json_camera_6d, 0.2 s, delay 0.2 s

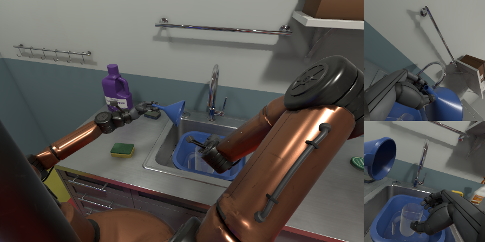R 87 97 738, -36 37 85, 62 -59 52, 40, tips 12 13 105, 18 65 105, 3 66 105, -11 66 102. L -104 -59 794, 95 2 -31, -27 55 -79, 9, tips 13 -25 105, 17 -49 105, 3 -45 105, -11 -42 102. Camera 1567, 1 -81 -58
{"right": {"position": [0.087, 0.097, 0.738], "rotation": [-0.698, -0.716, 0.018, 0.618, -0.589, 0.521], "gripper": 0.040, "thumb": [0.012, 0.013, 0.105], "index": [0.018, 0.065, 0.105], "middle": [0.003, 0.066, 0.105], "ring": [-0.011, 0.066, 0.102]}, "left": {"position": [-0.104, -0.059, 0.794], "rotation": [-0.157, -0.833, -0.531, -0.266, 0.553, -0.789], "gripper": 0.009, "thumb": [0.013, -0.025, 0.105], "index": [0.017, -0.049, 0.105], "middle": [0.003, -0.045, 0.105], "ring": [-0.011, -0.042, 0.102]}}

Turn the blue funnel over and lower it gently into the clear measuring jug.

{"right": {"position": [0.086, 0.067, 0.726], "rotation": [-0.474, -0.880, -0.021, 0.690, -0.386, 0.612], "gripper": 0.040, "thumb": [0.012, 0.012, 0.105], "index": [0.018, 0.066, 0.105], "middle": [0.003, 0.065, 0.105], "ring": [-0.011, 0.066, 0.102]}, "left": {"position": [-0.104, -0.059, 0.794], "rotation": [-0.157, -0.833, -0.531, -0.266, 0.553, -0.789], "gripper": 0.000, "thumb": [0.016, -0.039, 0.101], "index": [0.017, -0.037, 0.100], "middle": [0.003, -0.044, 0.105], "ring": [-0.011, -0.042, 0.102]}}
